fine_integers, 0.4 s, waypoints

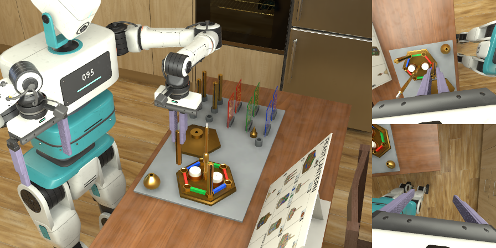R 274 -291 1167, 0 0 -100, 0 -100 0, 128. L 410 89 1063, -1 1 -100, -97 -23 1, 15. Base. Camera 1096 -835 1997, -46 65 -61, 82 57 -1
27430,-29061,116725,31398,0,6,12800,41029,8920,106271,-24619,19512,184,1495,0,0,0

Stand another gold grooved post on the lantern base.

27408,-28996,116705,31416,0,-1,12800,46008,5717,105819,-24566,19521,39,0,19,0,2
